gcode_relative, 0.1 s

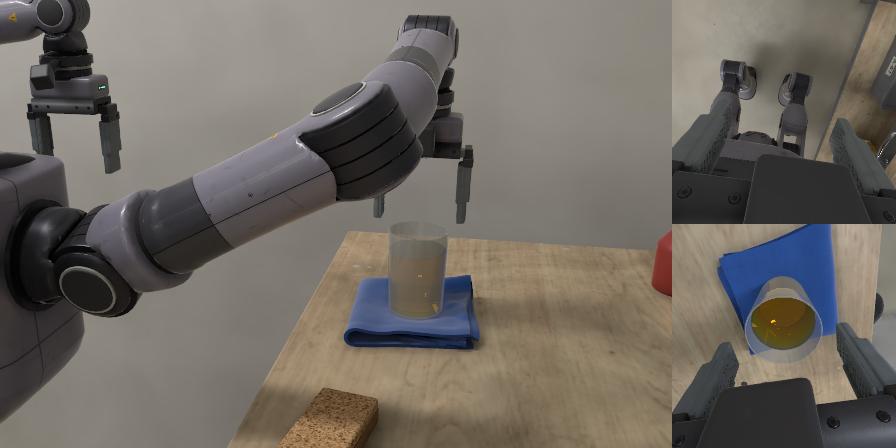R 308 -545 155, 0 1 -100, 0 100 1, 94. L 337 -51 187, 0 0 -100, 0 -100 0, 94. Camera -565 -612 426, 93 19 -32, 20 -98 0

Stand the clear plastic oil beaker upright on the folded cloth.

T1 G91 G1 X10.6 Y0.3 Z16.3
